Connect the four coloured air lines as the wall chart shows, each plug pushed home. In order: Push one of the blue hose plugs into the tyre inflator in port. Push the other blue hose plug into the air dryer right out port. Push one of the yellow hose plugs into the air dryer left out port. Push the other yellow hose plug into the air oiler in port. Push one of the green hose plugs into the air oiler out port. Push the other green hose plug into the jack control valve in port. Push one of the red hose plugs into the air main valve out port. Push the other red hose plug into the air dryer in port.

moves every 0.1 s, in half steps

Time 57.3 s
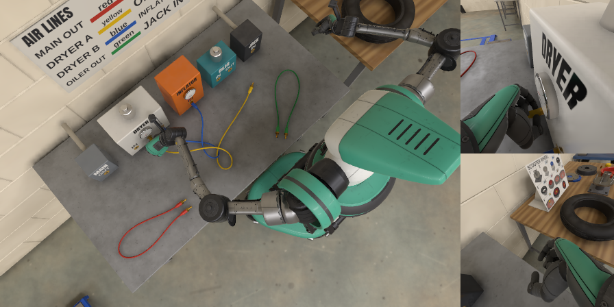C576 R596799462437577511550529582013t518527606i517567607m507544574r490540566l478539559e688738399 L420830344474584547567480571001t515464606i518442609m506455562r490457556l478458551e492772267

L491494521
hold
hold
hold
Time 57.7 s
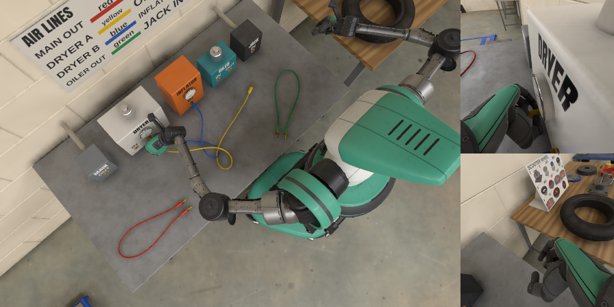C576 R596799462437577511550529582013t518527606i517567607m507544574r490540566l478539559e688738399 L420830345474584547567480572001t514464605i518441609m506455562r490457556l478458551e492773268

hold
L495494517
L493494519
hold
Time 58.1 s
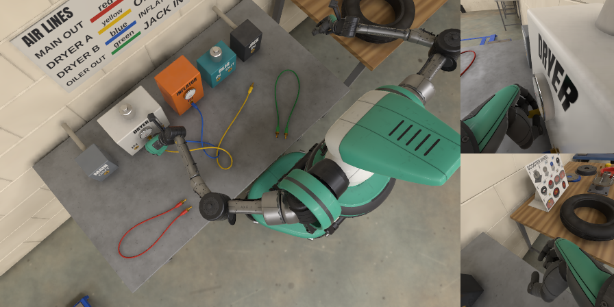C576 R596799462437577511550529582013t518527606i517567607m507544574r490540566l478539559e688738399 L420830345474584547567480572001t514464605i518441609m506455562r490457556l478458551e492773268

hold
hold
L496494513
L499496507
L500496503
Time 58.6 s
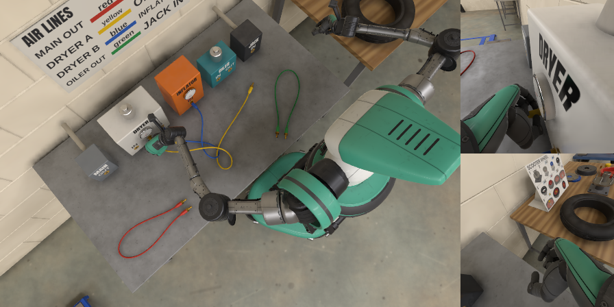C576 R596799462437577511550529581013t518527606i517567607m507544574r490540566l478539559e689738399 L420830345474584548567480571001t515464606i518442609m506455562r490457556l478458551e492773268

L503496503
hold
hold
L504496501
L506496497
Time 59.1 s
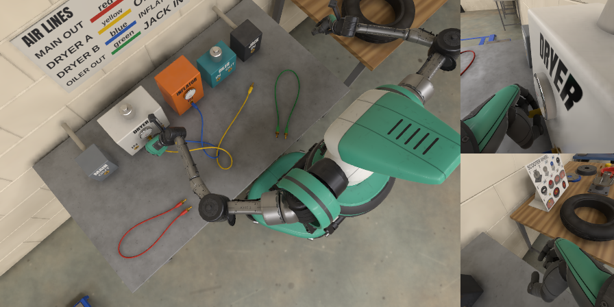C576 R596799462437577511550529581013t518527606i517567607m507544574r490540566l478539559e689738399 L420830344474584548568480571001t516464606i518442609m506455562r490457556l478458551e492773267

hold
hold
hold
L503496500t504479487i505522485m500500501l500500501
Lt502489494i502511492m500501505r500501504l501501504
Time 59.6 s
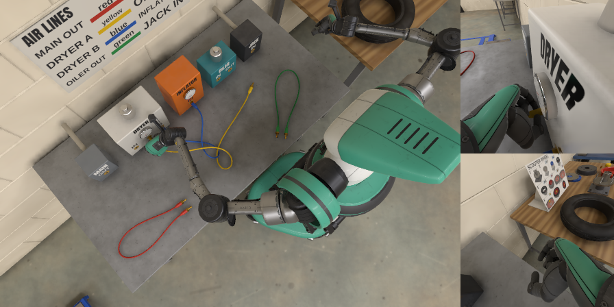C576 R596799463437577511550529581013t518527606i517567607m507544574r490540566l478539559e689738399 L420830344475584548568480571001t516465606i518442609m506455563r490457556l478458551e492772266

L503496500t502502500i500497498m500502510r500503508l501502506
L504494498t501508502i499492499m500500508r500502505l501502507
L508482491t501510502i499492499m500500503r500501504
L518470481i499493500m500500502r500500504l500501503
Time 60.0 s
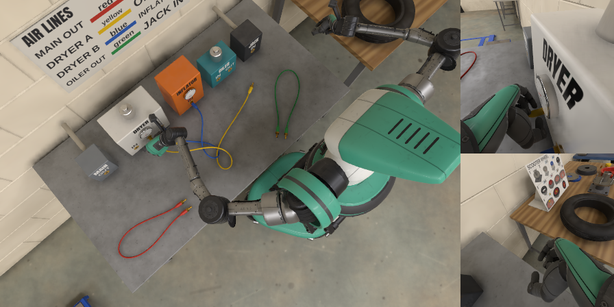C576 R596799463437577511550529581013t518527606i517567607m507544574r490540566l478539559e689738399 L421827343474584548568480571013t517473608i517434608m507456571r490460563l479460558e492772265

L533454471500502500500t500502499i500498500m500501503r500500503e493474449
L550444470500504500500r500500502
L579454498499512501500
L604472535496522502500i500501500
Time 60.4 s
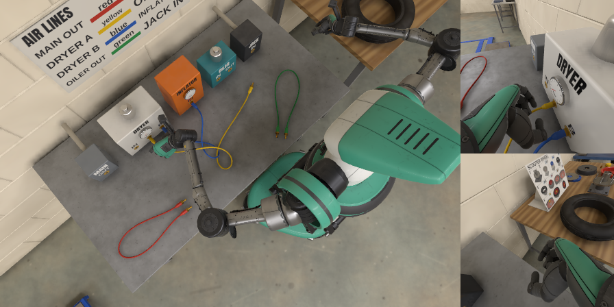C576 R596799462437577511550529582013t518527606i517567607m507544574r490540566l478539559e688738399 L434818341476584549572482567013t517473607i517433608m506457574r490460566l479461559e492767255

L616488560496534502500
L615496570496542504500e502504507
L613500573497546506500e500506514
L610500573497546506500e501510523
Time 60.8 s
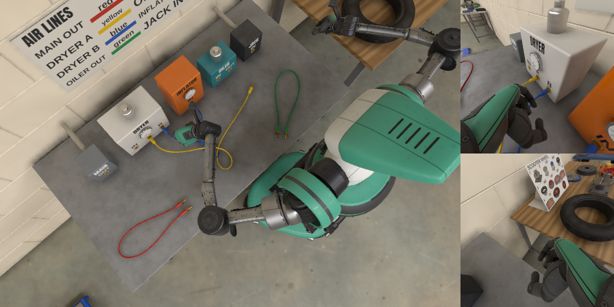C576 R596799463437577511550529582013t518527606i517567607m507544574r490540566l478539559e689738399 L458817355488585552589486543013t517473607i517433608m507457574r490460566l479461559e492768256

L611504572497546506500e502518530
L611502575499546507500e502518535
L610504576500546506500e504520539
L607504576502546507500e506520547
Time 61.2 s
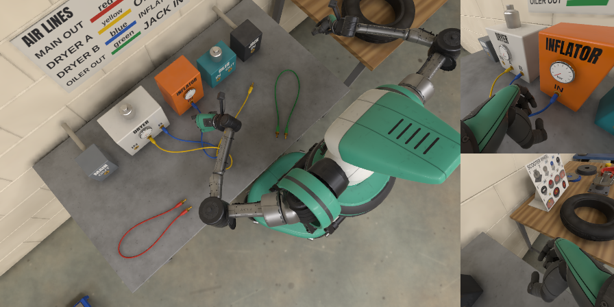C576 R596799462437577511550529581013t518527606i517567607m507544574r490540566l478539559e688738399 L481818371501585553599492513013t517473607i517433608m507457574r490460566l479461559e493772263

L607506576502546507500e507518548
L608506575502546507500e509518552
L608508575502546507500e513518556
L607514573502544507500e516520559
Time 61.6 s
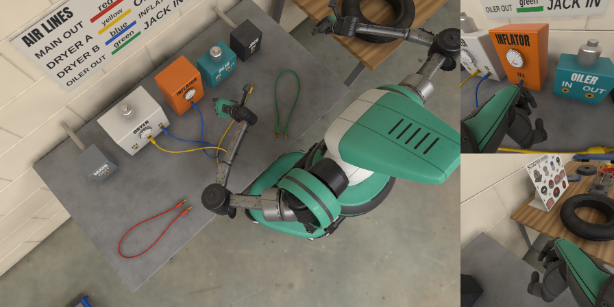C576 R596799462437577511550529581013t518527606i517567607m507544574r490540566l478539559e688738399 L503819387513585551598497480013t517473607i517433608m507457574r490460566l479461559e494776274

L601520571503538506500e520522560
L591528564503528503500e526524560
L575536552503518503500e527524553
L558542538501510501500
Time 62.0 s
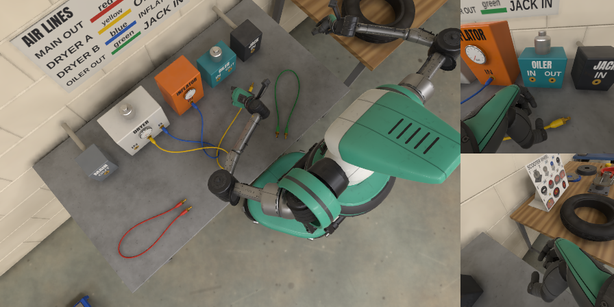C576 R596799463437577511550529581013t518527606i517567607m507544574r490540566l478539559e688738399 L521826399520585549593500462013t517473607i517433608m507457574r490460566l479461559e499781287

L539540526
L525528518
L512516508
hold
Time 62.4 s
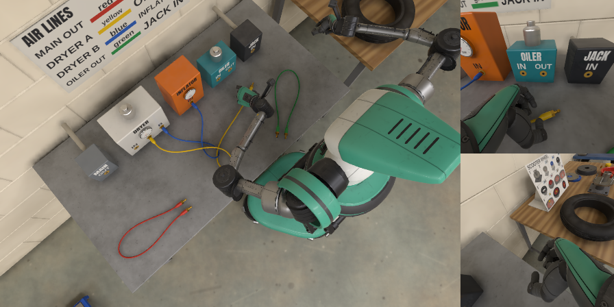C576 R596799463437577511550529581013t518527606i517567607m507544574r490540566l478539559e688738399 L526831403520585549592500462013t517473607i517433608m507457574r490460566l479461559e503784292

hold
hold
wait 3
L505508510500498500500
L508520518501496499500
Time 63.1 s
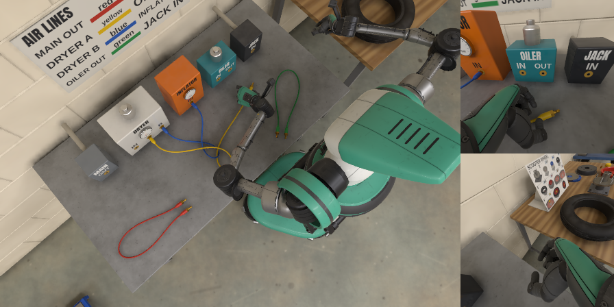C576 R596799462437577511550529581013t518527606i517567607m507544574r490540566l478539559e688738399 L526832404520585549593500462013t517473607i517433608m507457574r490460566l479461559e504785292

L511532524501496499500
L508534521500496500500
L508530515
L505522510e510502512
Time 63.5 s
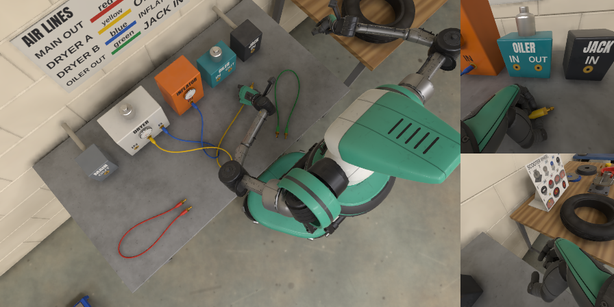C576 R596799463437577511550529581013t518527606i517567607m507544574r490540566l478539559e688738399 L528839408519585549593500464013t517473607i517433608m507457574r490460566l479461559e508788296

L502512504
hold
hold
hold
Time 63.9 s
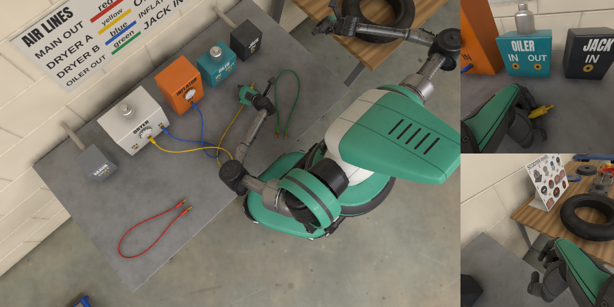C576 R596799462437577511550529581013t518527606i517567607m507544574r490540566l478539559e688738399 L528840408519585550594500465013t517473607i517433608m507457574r490460566l479461559e509788297

Lm499499501
Lt500495500i500505500
L500500500m500500501
Li501505500
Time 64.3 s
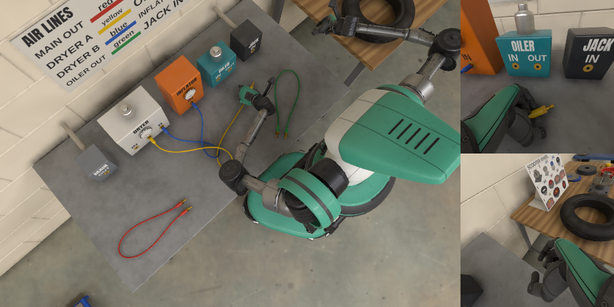C576 R596799462437577511550529581013t518527606i517567607m507544574r490540566l478539559e688738399 L528840408519585549593500465007t517469607i518437608m506457574r490460566l479461559e509787297

Lt500498500i501505500
Li501505500
Lt500498500i500505500
Lt500498498i500504498
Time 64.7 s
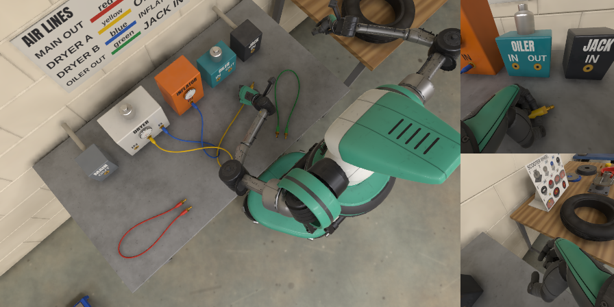C576 R596799462437577511550529581013t518527606i517567607m507544574r490540566l478539559e688738399 L528839408519585550593500464004t517468607i518441608m506457574r490460566l479461559e509787297

Lt501487493i502513492m500500498r500500498l500500498
Lt503479487i505520486m500500497r500500497l501500497
Lt503476486i505521485m500500497
Lm500500497r500500497l501499497
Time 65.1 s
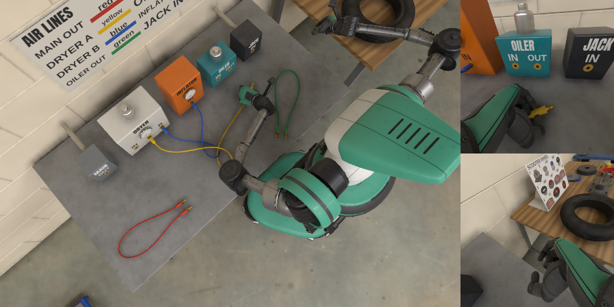C576 R596799463437577511550529581013t518527606i517567607m507544574r490540566l478539559e688738399 L528840408519585549593500464001t517466605i519443607m506457571r490460563l479461557e509788297

Li505521486m500500497r500500497
Lm500500497l500500498
Li505522485m500500497r500500497l500500498
hold
